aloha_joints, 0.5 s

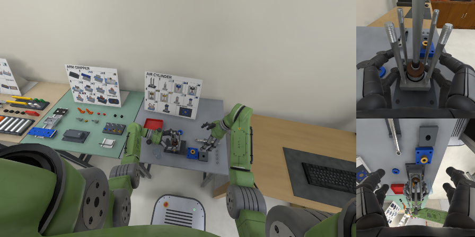R joints -1 -23 69 67 150 142 -46, 457 -91 179, 0 41 -91, -100 0 0, 119, tips 18 -68 146, 18 68 147, -18 68 147, -18 -68 147. L joints 18 -2 32 45 110 -126 24, 459 82 78, 0 -94 -34, -100 0 0, 74, tips 18 45 147, 18 -44 146, -18 -25 147, -18 26 147. Torso joints 807. Base. Camera 106 11 824, 58 8 -81, 14 -99 0
[0.306, -0.031, 0.553, 0.793, 1.918, -2.192, 0.421, 0.58, 0.018, 0.045, 0.147, 0.018, -0.044, 0.146, -0.018, -0.025, 0.147, -0.018, 0.026, 0.147, -0.011, -0.407, 1.202, 1.167, 2.616, 2.485, -0.798, 0.95, 0.018, -0.068, 0.146, 0.018, 0.068, 0.147, -0.018, 0.068, 0.147, -0.018, -0.068, 0.147, 0.807, 0.000, 0.000, 0.000]

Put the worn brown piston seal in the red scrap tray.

[0.304, -0.057, 0.587, 0.815, 1.934, -2.208, 0.460, 0.59, 0.018, 0.045, 0.147, 0.018, -0.045, 0.146, -0.018, -0.015, 0.144, -0.018, 0.015, 0.145, -0.011, -0.407, 1.202, 1.167, 2.616, 2.485, -0.798, 0.95, 0.018, -0.068, 0.146, 0.018, 0.067, 0.147, -0.018, 0.067, 0.147, -0.018, -0.067, 0.147, 0.807, 0.000, 0.000, 0.000]
